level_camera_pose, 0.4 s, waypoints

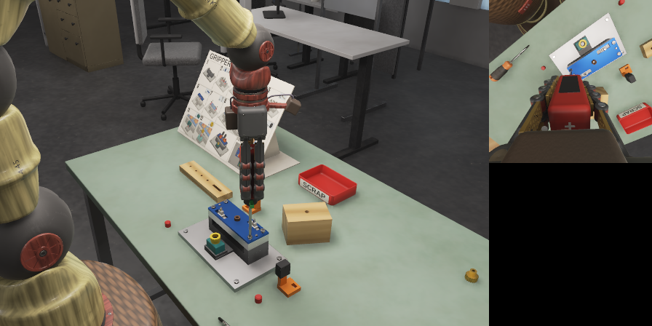R 11 513 788, 1 100 -2, -10 2 99, 41. Camera 735, 0 51 86, 100 0 0
R503628447501600498490502599041

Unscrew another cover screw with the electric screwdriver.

R503630447501600498490502599032
